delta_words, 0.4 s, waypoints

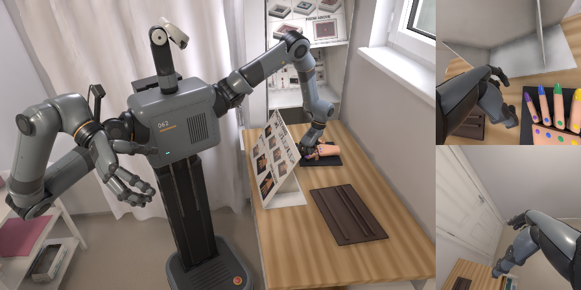R -188 377 484, 79 59 15, 2 22 -98, 96, tips 17 -13 122, 29 106 123, 6 107 125, -18 107 121. L 351 847 1138, 24 96 17, 82 -29 50, 28, tips 17 -16 109, 27 -77 111, 6 -44 74, -13 -41 66. Base. Camera 953, -6 56 83, 99 11 0

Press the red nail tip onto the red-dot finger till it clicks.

R right 0 L right 44 up 63 near 10 tipaway 0 open 39t500527512i502472513m500500500r500500500 B500500500
